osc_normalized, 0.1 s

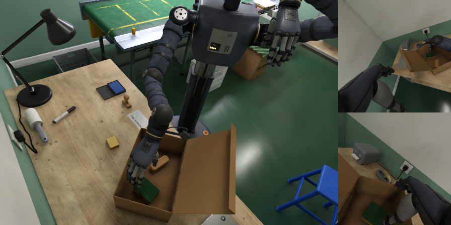R 771 -246 183, 20 6 -98, 89 -44 16, 88, tips 15 -5 124, 21 98 125, 4 98 125, -12 99 122, -27 95 107. L 437 86 540, 0 0 -100, -100 0 0, 96, tips 15 12 123, 21 -106 124, 4 -106 125, -13 -107 122, -28 -104 102. Camera 1073 -217 870, -66 2 -75, -12 99 13

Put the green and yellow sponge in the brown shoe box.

[-0.046, -0.085, 0.089, 0.000, 0.000, 0.000, -0.84, 0.000, 0.000, 0.000, 0.000, 0.000, 0.000, 0.000, 0.000, 0.000, 0.000, 0.000, 0.000, 0.000, 0.000, 0.000, 0.000, 0.000, 0.000, 0.000, 0.000, 0.000, -1.00, 0.000, 0.000, 0.000, 0.000, 0.000, 0.000, 0.000, 0.000, 0.000, 0.000, 0.000, 0.000, 0.000, 0.000, 0.000]
